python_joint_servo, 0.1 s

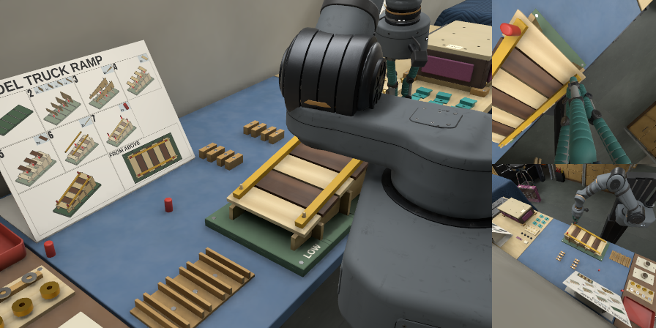R joints 13 84 39 93 -16 43 -84, 143 -491 150, -7 -19 -98, -35 -91 20, 14. Torso joints 826. Base. Camera 123 535 572, 29 -82 -50, -94 -33 0
arm.servo_j([0.221, 1.470, 0.672, 1.628, -0.276, 0.750, -1.458])
arm.gripper.move(0.014)
torso.move(0.826)
base.move(0.000, 0.000, 0.000)

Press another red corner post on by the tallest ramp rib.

arm.servo_j([0.217, 1.472, 0.665, 1.632, -0.281, 0.755, -1.454])
arm.gripper.move(0.000)
